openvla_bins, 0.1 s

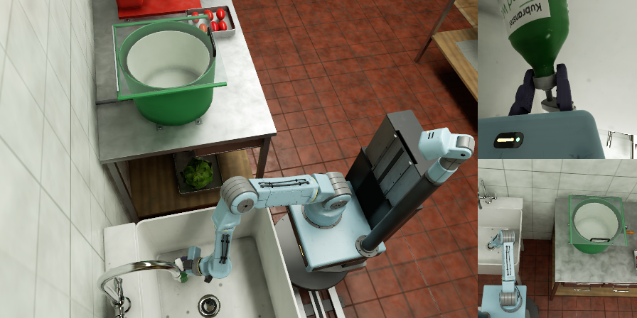R -235 424 1470, -86 22 47, -8 84 -53, 30. Base. Camera 2151, 5 -53 -85

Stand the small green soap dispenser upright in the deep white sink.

128 128 129 129 128 128 167 128 128 128
